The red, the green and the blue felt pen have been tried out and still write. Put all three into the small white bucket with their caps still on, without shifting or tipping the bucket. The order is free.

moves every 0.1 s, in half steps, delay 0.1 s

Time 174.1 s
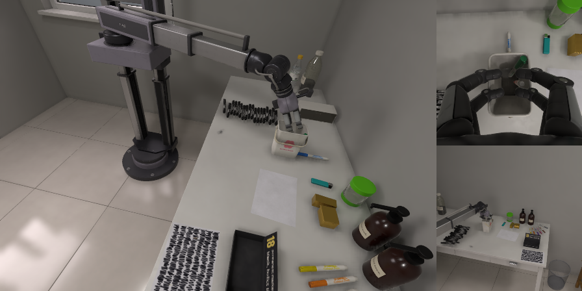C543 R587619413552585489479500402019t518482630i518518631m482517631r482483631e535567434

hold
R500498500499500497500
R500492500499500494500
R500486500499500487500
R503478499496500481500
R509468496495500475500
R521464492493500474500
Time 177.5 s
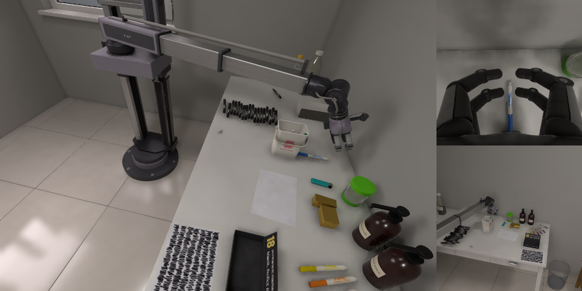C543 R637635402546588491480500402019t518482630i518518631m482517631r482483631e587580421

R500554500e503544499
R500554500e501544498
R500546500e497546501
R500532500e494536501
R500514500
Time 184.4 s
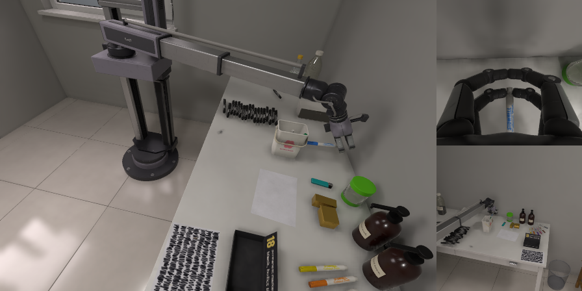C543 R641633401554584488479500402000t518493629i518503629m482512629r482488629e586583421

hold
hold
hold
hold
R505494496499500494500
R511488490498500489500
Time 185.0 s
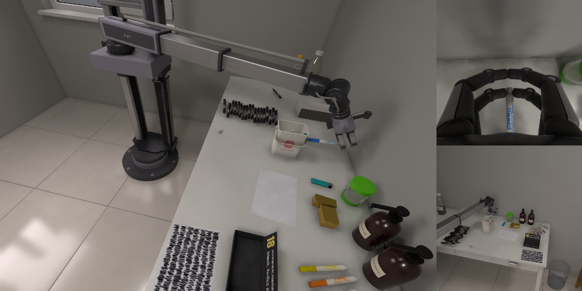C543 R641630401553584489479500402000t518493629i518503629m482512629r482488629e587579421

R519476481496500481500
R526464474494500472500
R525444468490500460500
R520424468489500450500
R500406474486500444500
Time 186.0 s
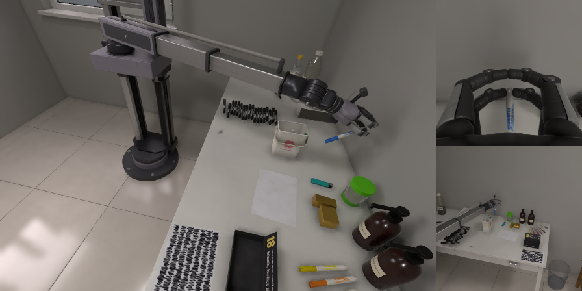C543 R640598392593532480479500402000t518493629i518503629m482512629r482488629e563579419

R413434528493500467500
R405436537493500470500
R398440544494500472500
R391444549494500472500
R392450550493500477500
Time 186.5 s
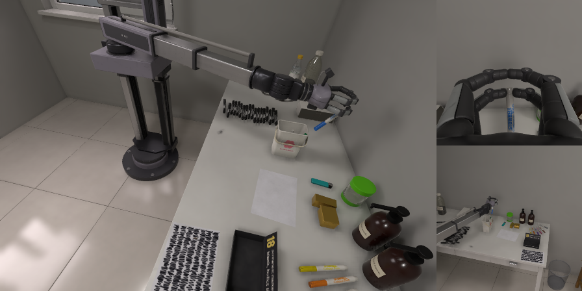C543 R618581399598504479479500402000t518493629i518503629m482512629r482488629e538579428

R403460547496498481500
R422470540497498486500
R437476531498500489500
R459484524498500492500
R475492513
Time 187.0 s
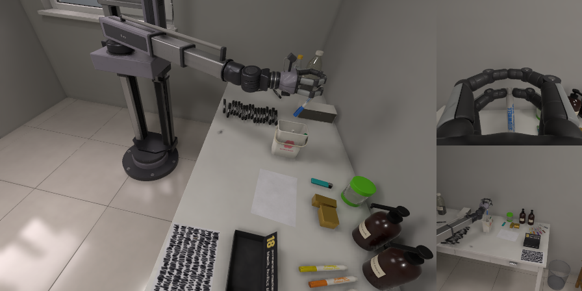C543 R593571411597487479479500402000t518493629i518503629m482512629r482488629e513579440

R490496505
hold
hold
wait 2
R500502500
R500510500e500510500
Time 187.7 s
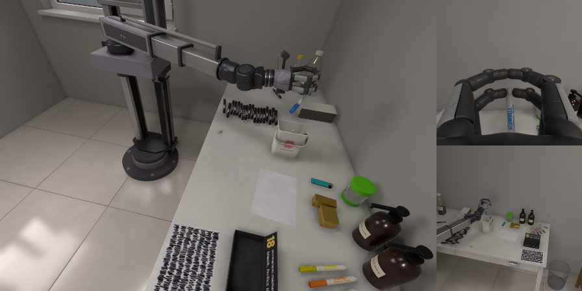C543 R591570412597486479479500402000t518493629i518503629m482512629r482488629e512579440

R500524500e500524500
R500538500e500538500
R500548500e500544500
R500556500e500546500
R500556500e500546500
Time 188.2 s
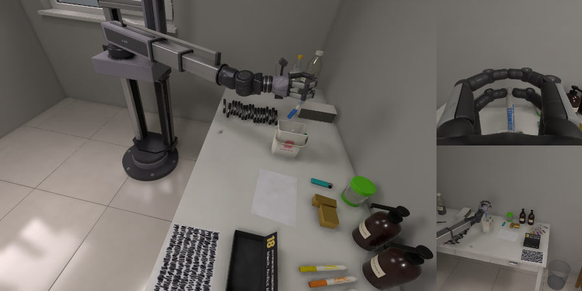C543 R591579412597487479479500402000t518493629i518503629m482512629r482488629e512588440

R500554500e500546500
R500552500e500544500
R500550500e500544500
R500552500e500546500
R500550500e500546500
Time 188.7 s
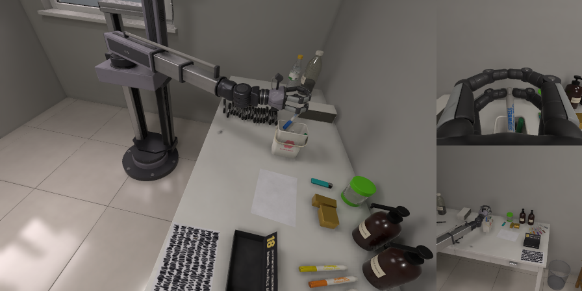C543 R591592412597488479479500402000t518493629i518503629m482512629r482488629e512600440

R500552500e500546500
R500550500e500544500
R500550500e500546500
R500550500e500546500
R500546500e500546500
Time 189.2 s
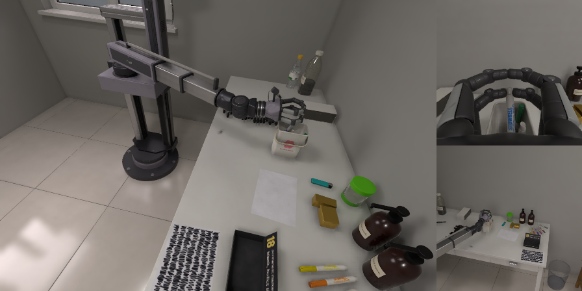C543 R591603412597488479479500402000t518493629i518503629m482512629r482488629e512610440

R500534500e500542500
R500518500e500524500
Re500506500
hold
hold
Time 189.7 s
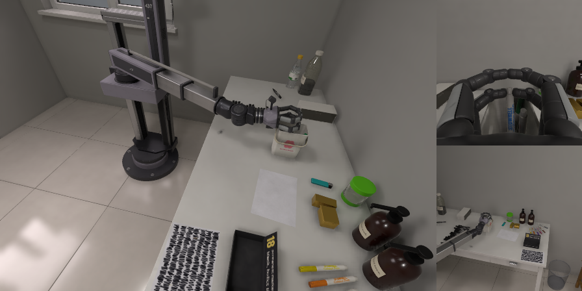C543 R591610412597486479479500402000t518493629i518503629m482512629r482488629e512618440

hold
Rt500507496r500510495
Rt500503498i500494496m500493497r500507497
Rt500495500i500505500m500500499r500499500
Rt500490501i500513501m500505501r500495501
Ri500513501m500505501r500494501
Rm500505502r500495501
Rm500502501r500498501
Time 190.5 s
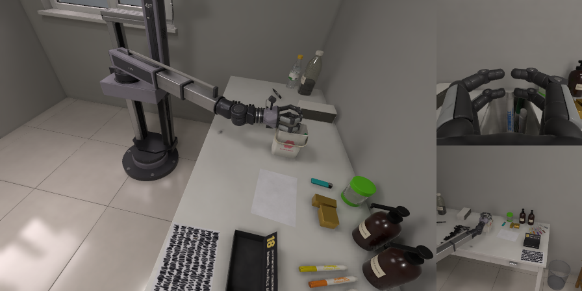C543 R591610412597486479479500402015t518484630i518515630m482516630r482483630e512618440

hold
hold
hold
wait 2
R500496500
R500482500e500484500
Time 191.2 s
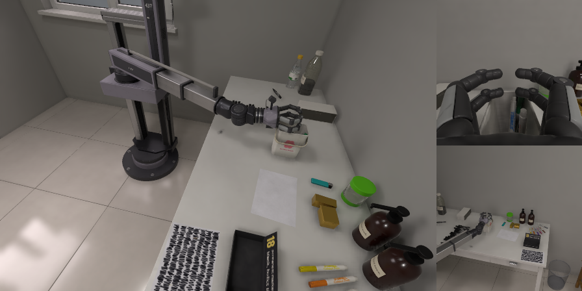C543 R591610412597486479479500402018t518483631i518517630m482518631r482482631e512618440

R500466500e500466500
R500452500e500456500
R500450500e500454500
R500456500e500456500
R500470500e500470500
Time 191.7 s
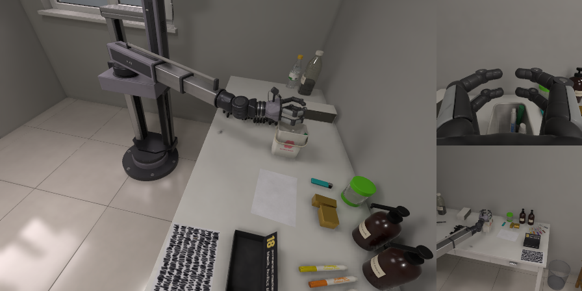C543 R591599412597486479479500402018t518483631i518517630m482518631r482482631e512607440

hold
hold
hold
hold
R491500506t500499500i500501500m500501500r500499500
R480502516t500493500i500507500m500506500r500494500
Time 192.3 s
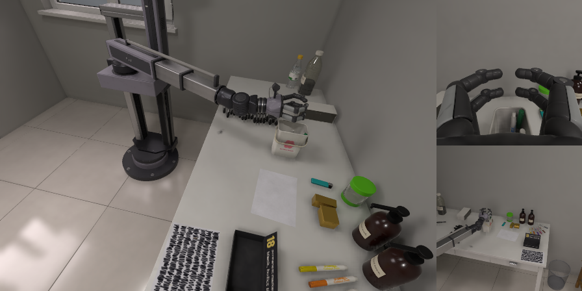C543 R591597412597486479479500402019t518483631i518517630m482518631r482482631e511606441

R460500534t500488501i500512500m500512500r500488500
R442500546t500485503i500516504m500516504r500484504
R426500560t500486509i500518512m500518512r500482512
R421500564t500489510
R430500557
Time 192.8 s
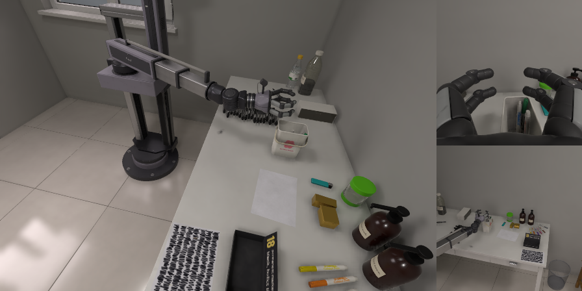C543 R579598421597487479479500402052t518466635i518534636m482534636r482466636e500606450

R444500547
R463502531t500498501
R476500518t500500501
R491500506
hold
